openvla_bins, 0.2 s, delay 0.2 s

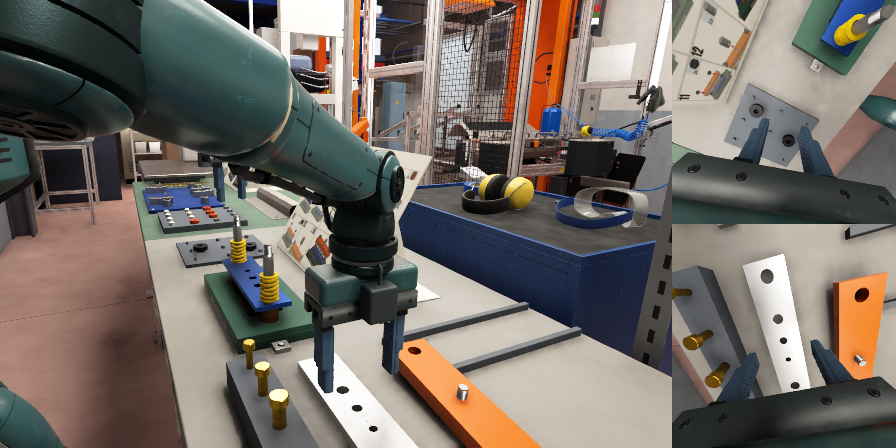R 25 160 473, -1 97 26, 90 -10 42, 70. L -228 -64 939, -1 97 26, -75 16 -64, 40. Base. Camera 337, 1 -97 -25

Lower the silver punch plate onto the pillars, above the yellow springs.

128 133 129 128 128 128 162 128 128 128 128 128 128 92 128 128 128
